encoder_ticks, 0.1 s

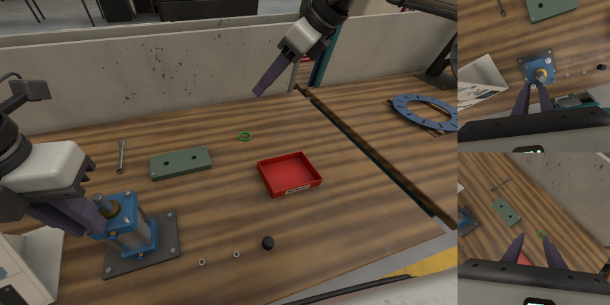R joints 114 51 -99 94 -73 68 -3, 566 -193 261, 35 35 -87, 71 -70 0, 50. L joints 112 53 -92 133 110 -92 77, 308 184 192, 0 0 -100, -6 -100 0, 21. Torso joints 372. Base. Camera 147 -16 499, 66 -14 -74, -20 -98 0
3341,2630,917,3114,1215,2825,2015,50,3321,2650,1002,3560,3301,999,2923,21,372,0,0,2048

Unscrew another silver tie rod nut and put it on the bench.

3341,2630,918,3114,1215,2826,2015,50,3320,2649,1002,3560,3300,999,2923,27,372,0,0,2048
